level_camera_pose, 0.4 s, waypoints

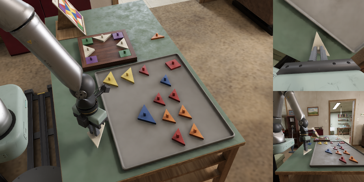R -183 745 546, 0 100 0, 84 0 -54, 11. Base. Camera 800, -3 71 70, 100 5 0
R454686386500600500584500446011 B500500500

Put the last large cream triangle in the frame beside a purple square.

R455677399500600500579500439000
